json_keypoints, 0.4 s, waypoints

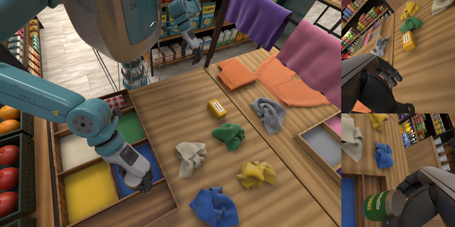R 495 -517 909, 4 -34 -94, 99 12 0, 45, tips 15 14 124, 21 76 125, 4 73 125. L 349 74 873, 0 0 -100, -99 13 0, 49, tips 15 -15 124, 21 -79 125, 4 -79 125. Base. Camera 605 -533 1379, -26 47 -85, 84 54 4
{"right": {"points": [490.1, -476.6, 1021.5, 462.9, -521.0, 908.6, 527.6, -512.8, 908.6], "thumb": [14.6, 14.0, 124.3], "index": [21.0, 75.9, 125.3], "middle": [3.8, 72.5, 125.4]}, "left": {"points": [348.4, 73.9, 993.0, 314.5, 78.8, 872.9, 383.0, 69.8, 873.0], "thumb": [15.1, -14.9, 124.1], "index": [21.0, -78.9, 125.2], "middle": [4.2, -79.0, 125.1]}, "base": [0.0, 0.0, 0.000]}

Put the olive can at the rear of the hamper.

{"right": {"points": [483.3, -529.7, 1014.9, 459.7, -571.0, 901.9, 510.0, -569.2, 902.0], "thumb": [16.0, 40.9, 118.5], "index": [20.3, 57.2, 121.4], "middle": [4.2, 63.3, 122.9]}, "left": {"points": [348.3, 73.7, 993.0, 314.2, 78.6, 873.0, 383.0, 69.5, 873.1], "thumb": [15.2, -14.1, 124.3], "index": [21.5, -79.1, 125.3], "middle": [4.2, -79.0, 125.2]}, "base": [0.0, -0.1, 0.000]}
